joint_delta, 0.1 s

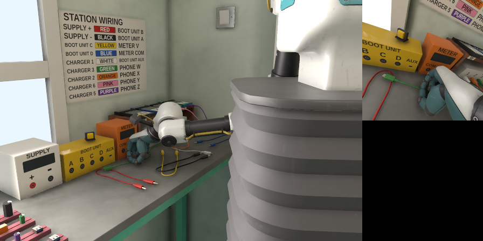R joints -7 17 89 -15 -46 70, 433 -395 -4, 28 10 -96, 64 -76 10, 0, tips 18 38 105, 20 52 107, 6 44 70, -10 41 62, -21 39 56. Torso joints 434. Base. Camera 199 522 361, 8 -97 -23, -100 -8 0

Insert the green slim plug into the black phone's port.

R484498517482486529500t500501500i500497498m500500497r500500497l500501499 B500500500
